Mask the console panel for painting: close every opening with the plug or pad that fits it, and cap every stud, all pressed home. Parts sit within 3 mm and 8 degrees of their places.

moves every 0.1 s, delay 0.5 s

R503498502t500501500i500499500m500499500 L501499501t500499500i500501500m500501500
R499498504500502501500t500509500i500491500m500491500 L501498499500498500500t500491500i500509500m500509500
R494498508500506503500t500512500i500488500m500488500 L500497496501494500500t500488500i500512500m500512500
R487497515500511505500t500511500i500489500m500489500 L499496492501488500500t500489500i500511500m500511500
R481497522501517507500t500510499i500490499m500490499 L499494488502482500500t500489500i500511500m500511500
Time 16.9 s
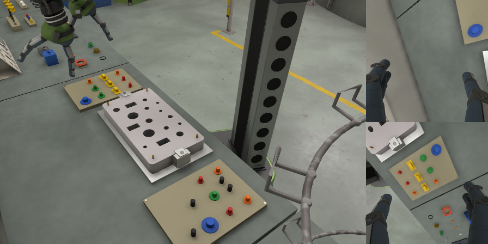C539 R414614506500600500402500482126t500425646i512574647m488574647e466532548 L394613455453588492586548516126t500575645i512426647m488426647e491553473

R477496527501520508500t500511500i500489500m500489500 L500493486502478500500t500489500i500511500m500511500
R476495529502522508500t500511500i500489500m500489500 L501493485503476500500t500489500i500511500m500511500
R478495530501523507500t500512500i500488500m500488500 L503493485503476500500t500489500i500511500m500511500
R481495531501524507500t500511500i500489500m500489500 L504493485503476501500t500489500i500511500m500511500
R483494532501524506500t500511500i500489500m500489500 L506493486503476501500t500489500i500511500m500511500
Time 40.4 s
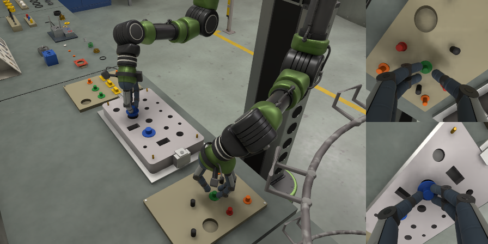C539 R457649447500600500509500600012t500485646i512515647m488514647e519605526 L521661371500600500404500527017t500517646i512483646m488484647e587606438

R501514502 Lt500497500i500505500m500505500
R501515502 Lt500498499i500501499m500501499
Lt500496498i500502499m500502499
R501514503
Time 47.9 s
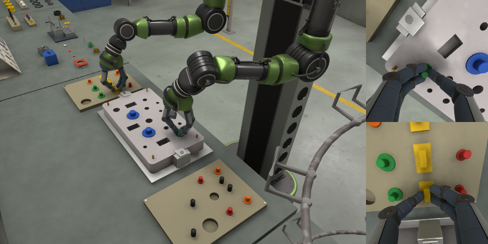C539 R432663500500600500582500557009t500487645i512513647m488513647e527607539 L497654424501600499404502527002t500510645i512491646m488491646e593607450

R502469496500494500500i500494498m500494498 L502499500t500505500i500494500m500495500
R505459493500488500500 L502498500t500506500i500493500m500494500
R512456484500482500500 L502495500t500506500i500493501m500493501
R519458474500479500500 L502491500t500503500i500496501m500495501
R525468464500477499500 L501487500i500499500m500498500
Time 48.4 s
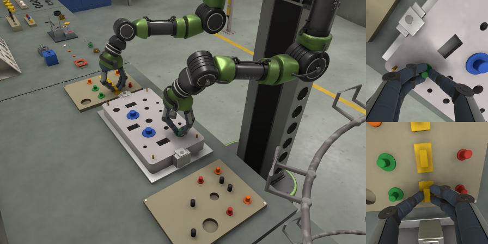C539 R432662500500600500582500557008t500487645i512513647m488512647e527607539 L497654424502600499404502527002t500510645i512491646m488491646e593607449

R528478458500476499500 L501485499
R529487454500476499500 L504483496
R530493453499476500500 L509483491
R531497452499476500500 L515485485
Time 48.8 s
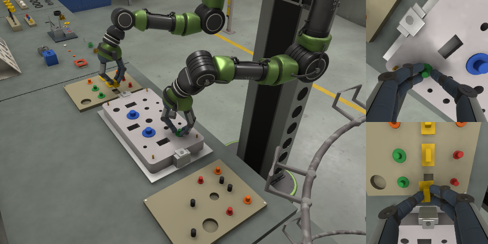C539 R434649496499600500574500568008t500487645i512512646m488512647e527607539 L497653424502600499404502527015t500516645i512485646m488485646e594607450

R532499453499476500500 L520489479
R532499452499476499500 L524494476500500501500
R532499452500477499500 L525497474
R531500452500477499500 L526499473
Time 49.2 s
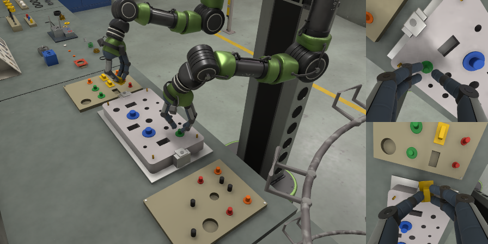C539 R442642484500600501555500583008t500487645i512512646m488512647e526607538 L497649424502600499404502527016t500517645i512484646m488484646e593607449

R532500453499476500500 L526499473
R531500453499476500500 L526500473500500500500
R532499453499476500500 L526500473
R531499452499477499500 L526500474
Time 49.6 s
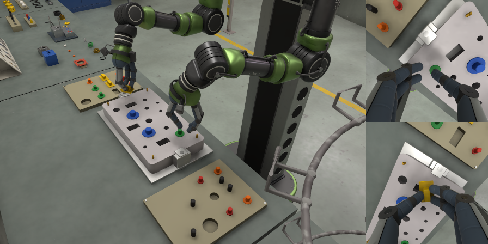C539 R453641465500600500526500596008t500487645i512512646m488512647e523606533 L504644417501600499404502527016t500517645i512484646m488484646e596607451

R532499452500476499500 L525501474500500500500
R531500453500476499500 L523502475
R531499453499476500500 L521504477
R531499454499477500500 L518507482500500500500
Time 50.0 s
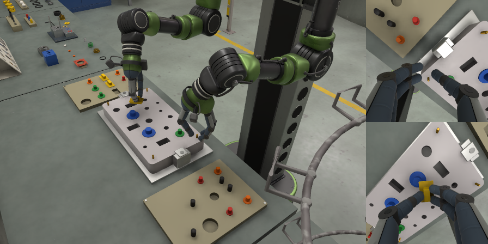C539 R463641449499600500499500600008t500487645i512512646m488512647e520605527 L512644407501600500404501527016t500517645i512484646m488484646e598607452

R530499455499478500500 L514510486
R526499462499481500500 L510511492
R520499470499485499500 L506510495
R513499483500490499500 L503507499
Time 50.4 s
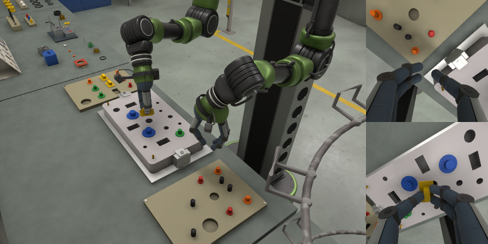C539 R474641432500600501471499596008t500487645i512512646m488512647e517602517 L521645398500600500404500527016t500517645i512484646m488484646e598607453

R506499492
hold
R500499501499500500500
hold
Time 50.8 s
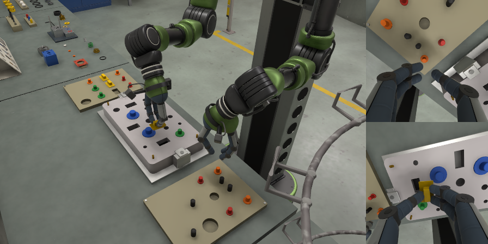C539 R483641418499600500448500586008t500487645i512512646m488512647e515598507 L525648393500600500404500527016t500517645i512484646m488484646e598607453

hold
hold
hold
R501499503
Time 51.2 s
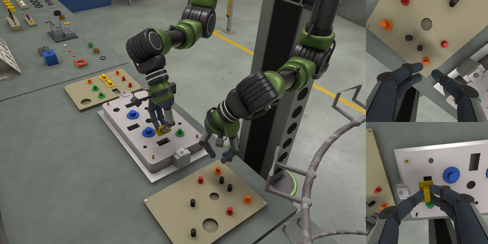C539 R485641414500600501443500582008t500487645i512512646m488512647e514597505 L525650393500600500404500527016t500517645i512484646m488484646e598607453

hold
L500499502
hold
hold
hold
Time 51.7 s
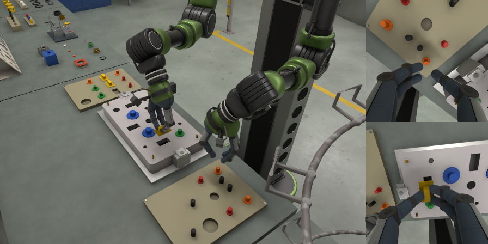C539 R485641414500600500443500582008t500487645i512512646m488512647e514597505 L525650393500600500404500527016t500517645i512484646m488484646e598607453

R499505502 L500507501
R498511503500501500500t500505498i500496499m500496498 L500516501
R499518503t500504498i500497499 L500524501
R500521502500502500500 L500526501
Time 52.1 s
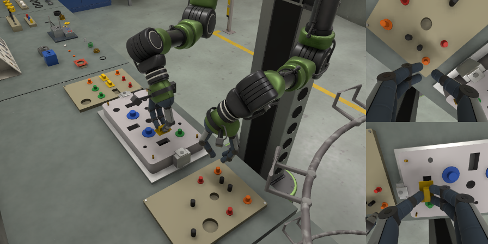C539 R485641415500600500443500582008t500487645i512512646m488512647e515598505 L525650393500600500404500527016t500517645i512484646m488484646e598607453

R500520501t500504499m500497499 L500524501
R500516501t500503499 L500520501
R500511501i500497499 L501514501
R501508501 L501509501t500496500i500503500m500503500
R501506501 Li500504500m500504500
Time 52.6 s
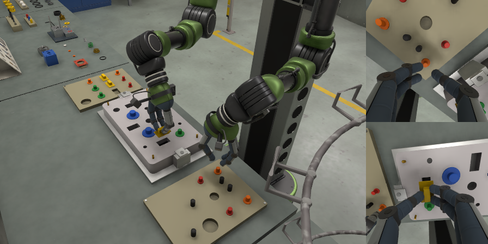C539 R485644415500600500444500583008t500487645i512513647m488512646e515598506 L525654393501600500404500527016t500517645i512484646m488484646e598607453

R501506501 Lt500496500i500504500m500504500
R501508501 L500500501t500496500i500504500m500504500
R501510501 Lt500496500i500504500m500504500
R500511501 Lt500496500i500504500m500504500
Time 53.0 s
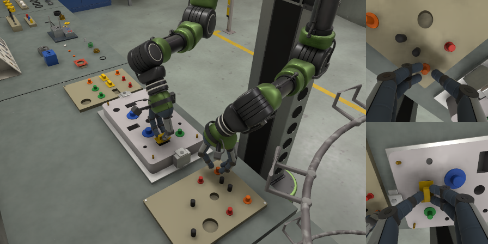C539 R485651415500600500445500583009t500487645i512513647m488512646e515598506 L525662393501600500404500527015t500517645i512484646m488484646e598607454

R500512502 Lt500498500i500505500m500505500
Lt500501500i500499500m500505500
Li500499500m500505500
Lt500496499i500502499m500502499
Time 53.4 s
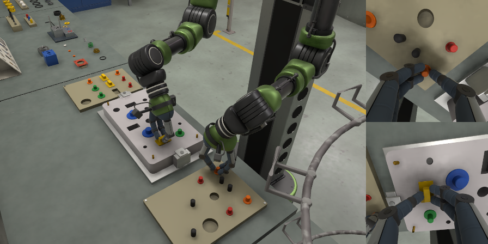C539 R485653415500600500445500583008t500487645i512513647m488512647e515598506 L525663393500600500404500527007t500512645i512488646m488488646e598607454

Lt500495498i500504499
hold
Lm500502499
hold
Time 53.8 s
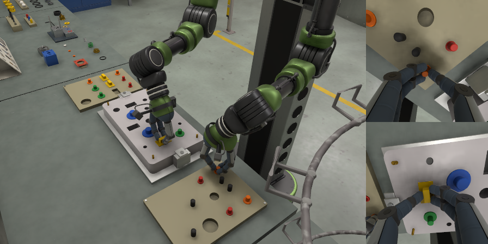C539 R485654415500600499445500583009t500486645i512512646m488512645e515598506 L525663393500600500404500527003t500511646i512491647m488492647e598607454

hold
L499500499
hold
hold
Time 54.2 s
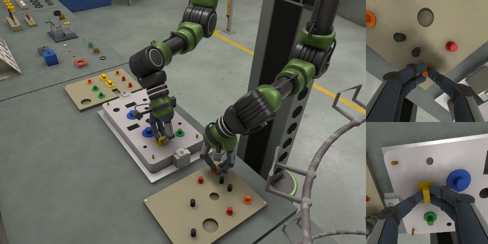C539 R485654415500600500445500583009t500486645i512512646m488512645e515598506 L525663393500600500404500527001t500509645i512492647m488492647e598607454

R500505501t500502499i500499500m500499500 L500497499
R500500502t500499500i500499500m500499500 L500494499
R500498502t500498500i500502500m500502500 L500488499
R500496501t500497500i500503500m500503500 L500483500
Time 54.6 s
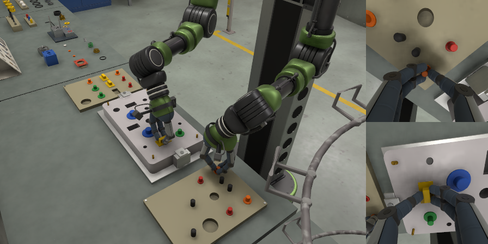C539 R485654415500600500445500583009t500486645i512512646m488512645e515598506 L525663393500600500404500527001t500509645i512492647m488492647e598607454

R500490501t500497500i500504500m500504500 L500478502
R499482503 L499474505
R493476513500505500500t500498500i500503501m500503501 L497471509
R486475525500511500500i500503501m500503501 L493469513
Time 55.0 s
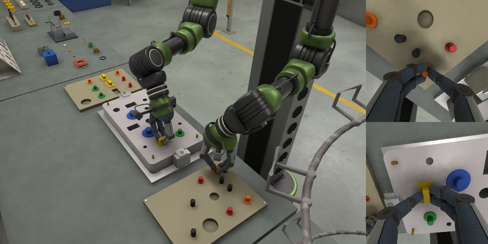C539 R485654415500600500445500583010t500485645i512512645m488512645e515598506 L525661392500600500404500527001t500509645i512492647m488492647e598607453

R477481538500518500500t500499500 L489470518
R471489547500521500500 L485474522
R467496552500523500500i500501500 L482479527
R467499554500524500500 L481484529
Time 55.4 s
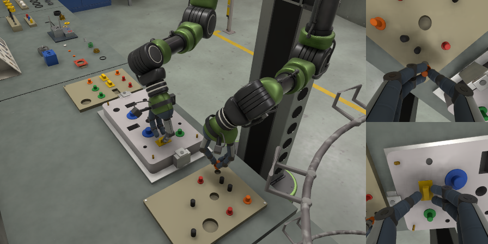C539 R484650415500600500445500583016t500482645i512515645m488515645e515598507 L525654393500600500404500527001t500509645i512492647m488492647e598607453

R467500554500524500500 L480489531
R467500554501524500500 L479493532
R467500553501524501500 L479495533
R467499553501524501500 L479497532
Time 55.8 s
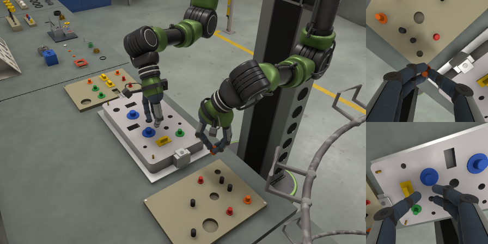C539 R477644428500600500462500593020t500481645i512517646m488518646e516601514 L521645399500600500404501527001t500509645i512492647m488492647e598607453

R467499553500524501500 L479498533
R467500554500524500500 L479500532
R467500553500524500500 L479500533
R467500553501523500500 L479500532
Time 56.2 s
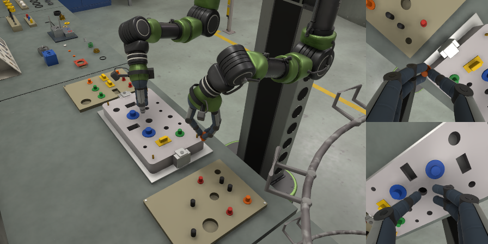C539 R464644448501600500493500600020t500481645i512518646m488518646e521605528 L513641410501600500404501527001t500509645i512492647m488492647e599607453

R467500553501523501500 L479499533
R467500553501524501500 L478499532
R467499553501524501500 L479500532
R467499553501524500500 L479500532
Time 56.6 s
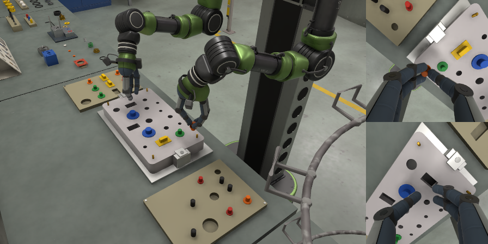C539 R454644464500600499518501598020t500481645i512518646m488518646e523606533 L507641420501600500404501527001t500509645i512492647m488492647e599607452

R468499553501524500500 L480499531
R468500553501524500500 L482499528
R468502551501523501500 L484499524
R470506548501521501500 L487499521
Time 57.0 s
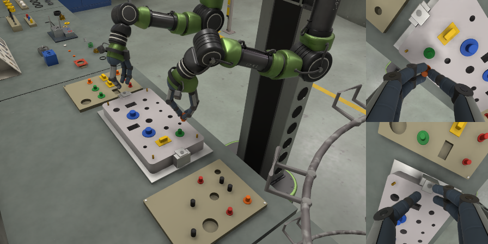C539 R441644484500600499547501588020t500481645i512518646m488518646e525607538 L498641432501600500404501527001t500509645i512492647m488492647e595607450

R477512537500518501500 L490500517
R485516525500514501500 L493499513
R494513513501509500500 L496500508500500501500
L499500504
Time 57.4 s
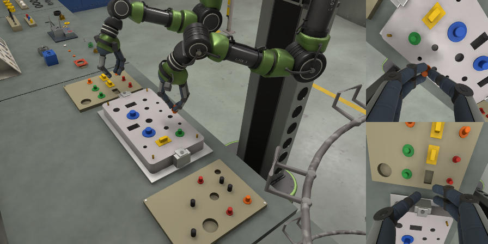C539 R430645502501600500570500571020t500481645i512518646m488518646e523606539 L492641442501600500404501527001t500509645i512492647m488492647e591607450

hold
R501499500500500501500
hold
hold
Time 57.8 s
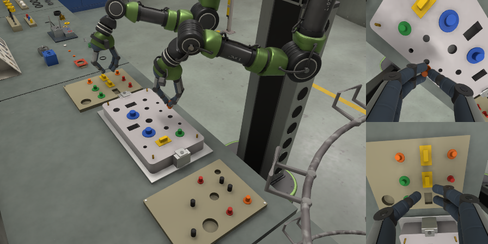C539 R424649512500600499582500558020t500481645i512518646m488518646e522606539 L488641447501600500404501527001t500509645i512492647m488492647e588607450

hold
hold
hold
R502499498 L502499500
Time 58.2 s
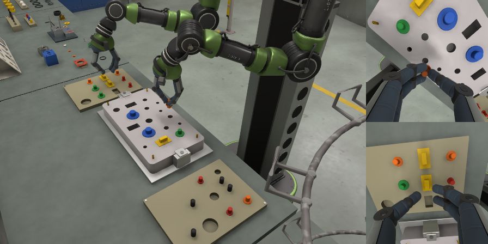C539 R423650513500600500582500557020t500481645i512518646m488518646e522606539 L488641447500600500404500527001t500509645i512492647m488492647e589607450

hold
hold
L502499500
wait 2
R501507501 L501507499500500498500
R501516501500501500500 L500514499499500496500
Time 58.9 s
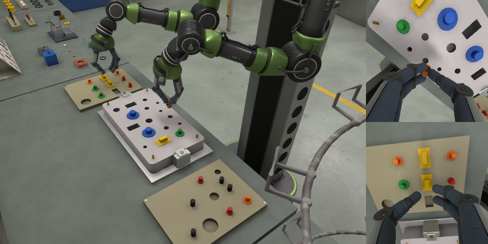C539 R424650512500600500582500557020t500481645i512518646m488518646e522606539 L488641447500600500404500527001t500509645i512492647m488492647e589607450

R501524501 L500520499499500495500
R501526501 L500520500498500495500
R501524501 L501518500
R502520501 L501514500
R501513500 L501511500
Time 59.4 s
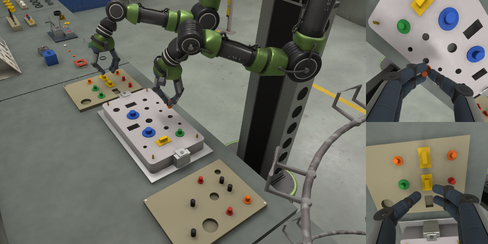C539 R424652512500600500582500557020t500481645i512518646m488518646e522606540 L489643447502600500404502527001t500509645i512492647m488492647e588607450

R501508500t500504500i500497500m500497500 L501508500
Rt500505500i500496500m500496500 L501508500
Rt500505500i500496500m500496500 L502509500
R501500500t500505500i500496500m500496500 L502511500
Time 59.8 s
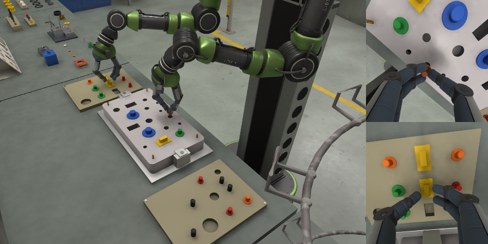C539 R424660513500600500583500556020t500481645i512518646m488518646e523606540 L488649447507600498404507527001t500509645i512492647m488492647e587607450

Rt500505500i500496500m500496500 L502512500
Rt500501500i500496500m500495500 L502513499
Rt500502499i500499500m500499500 L502514499
Rt500505498i500499499m500498499 L502514499
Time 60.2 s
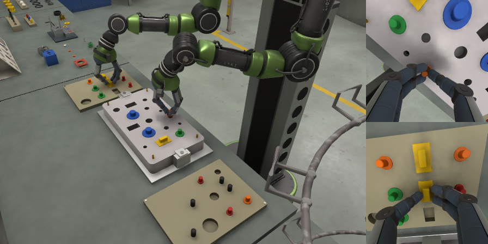C539 R424662513500600500583500556013t500485645i512515646m488515646e523606540 L488652447506600498404507527000t500509645i512492647m488492647e587607450

Rm500499499
hold
Rt500504499m500498499
hold
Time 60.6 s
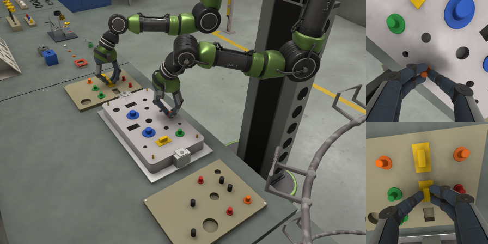C539 R424662513500600500583500556009t500486646i512512647m488512647e523606540 L489654447506600498404506527000t500509645i512493646m488492646e587607450

hold
R500492500t500506498i500496499m500496499 L502505500t500497499i500501500m500501500
R500483499500499500500t500506497m500495498 L502500500t500501500i500497501m500497501
R501470497500494500500t500507497i500495498m500494498 L502499500t500505500i500493501m500493501
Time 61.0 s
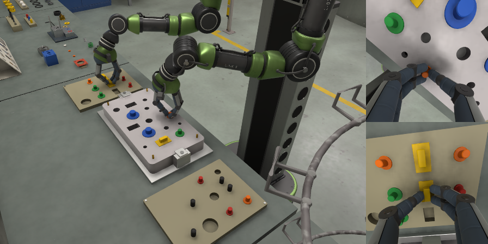C539 R424662513500600500583500556009t500487646i512513646m488513647e523606540 L489654447506600498404507527000t500510645i512493646m488492645e587607450

R504461493500488500500i500494498 L502497500t500507501i500492501m500492501
R508457485500482500500t500506498 L503491500i500492501m500492501
R513460477500479500500 L504483498i500494501
R516468468500477500500 L508477490t500501500i500498500m500498500
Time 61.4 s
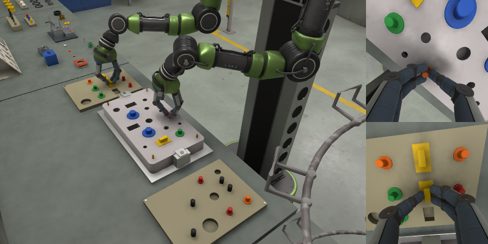C539 R424661513500600500583500556008t500488645i512513646m488513647e523606540 L488654447506600498404507527001t500510645i512493646m488492646e587607450

R519477462500476500500 L515475480
R520485457500476499500 L524481466
R521491455500476499500 L532488456501500501500
R522495455500476499500 L537495448
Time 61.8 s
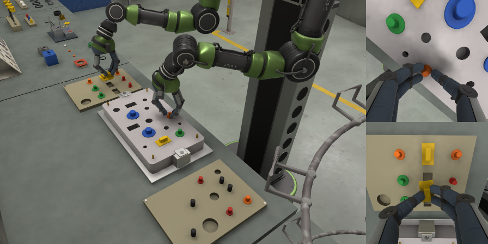C539 R425648508500600500572500570008t500488645i512513646m488513647e522606539 L489652447507600498404507527015t500517646i512484647m488484647e588607450

R523497455499476500500 L539498446
R523499455499477500500 L539499446500500501500
R522499455499477500500 L539500446
R521500455500477500500 L539500446500500501500
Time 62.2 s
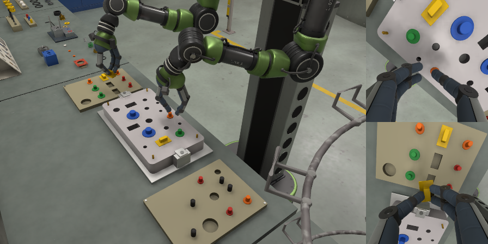C539 R431642497500600500553500585008t500488645i512513646m488513647e521606538 L494645439506600498404507527016t500517646i512484647m488484646e590607449

R521499455500476499500 L539500446500500501500
R521499455499476499500 L539499446
R522499455499476499500 L539499446499500501500
R522500455499477500500 L538499446499500501500
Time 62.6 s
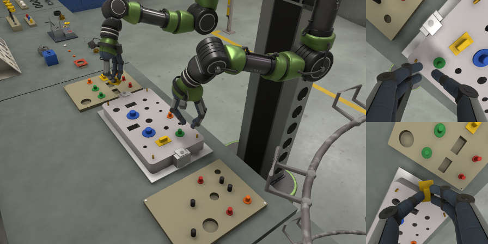C539 R439641479499600500524500597008t500488645i512513646m488513647e518605534 L508644419504600499404504527016t500517646i512484647m488484646e598607452

R522499455499477500500 L538500446
R522499455500476500500 L538500446500500501500
R522499455500476500500 L539501447
R521499455500476500500 L536502450500500501500
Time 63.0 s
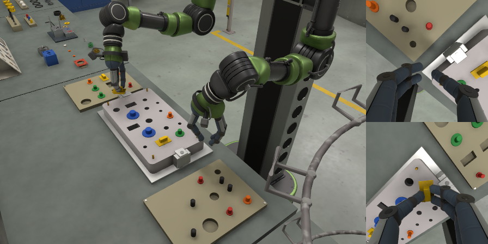C539 R445641466500600500500500600008t500488645i512513646m488513647e515605530 L519644402503600500404503527016t500517646i512484647m488484646e599607453

R521499457499477499500 L533506455
R519499462499480499500 L525511466
R516499470499484500500 L517515478
R510499481499490500500 L509512490
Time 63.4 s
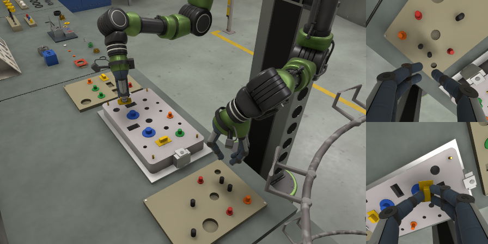C539 R452641448500600501469499595008t500488645i512513646m488513647e511602521 L533645382501600500404501527016t500517646i512484647m488484646e594607449

hold
L501501500
hold
hold
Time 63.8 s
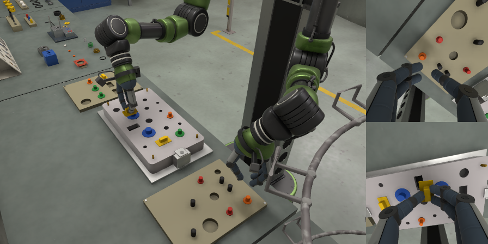C539 R459641434500600500447500585008t500488645i512513646m488513647e507598513 L542648368500600500404500527016t500517646i512484647m488484646e592607442

hold
hold
R500500502 L499499502
hold
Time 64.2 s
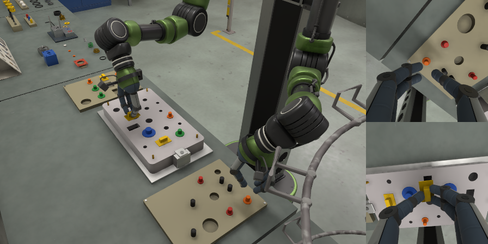C539 R460641432500600500443500582008t500488645i512513646m488513647e506598511 L543650367500600500404500527016t500517646i512484647m488484646e592607442

hold
R500499502
L500499501500500501500
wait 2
R500505502500501500500t500505499i500496499 L501508501
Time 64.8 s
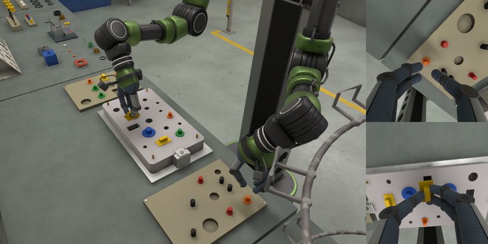C539 R460641432500600500443500582008t500488645i512513646m488513647e507598511 L543650367501600500404501527016t500517646i512484647m488484646e592607442

R500511502500502500500t500504499m500495498 L501516501
R500519502500503500500 L501524502
R500522502500503500500t500504499 L500526501
R500520502i500497499m500496499 L500524501
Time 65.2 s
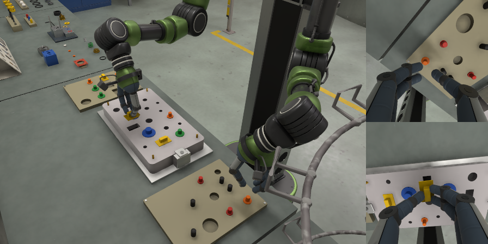C539 R460641432500600500443500582008t500488645i512513646m488513647e506598511 L543650367500600500404500527016t500517646i512484647m488484646e592607442

R500516501t500503499 L500520501
R500511501m500497499 L501513501
R501508501 L501508501t500495500i500504500m500504500
R501506501 Li500505500m500505500
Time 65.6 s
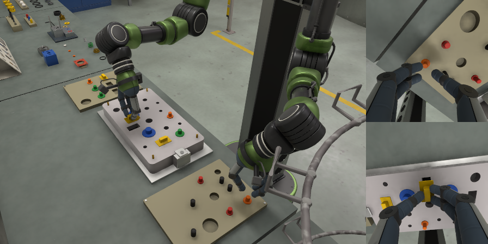C539 R459646433500600500446500584008t500487646i512513647m488513646e507598512 L543656367500600500404500527016t500517646i512484647m488484646e592607443

R501506501 Lt500495500i500505500
R501509501i500498499 L500500501t500494500i500505500m500505500
R501511502500501500500 Lt500495500i500505500m500505500
R500514502i500499500m500499500 Lt500494500i500505500m500505500
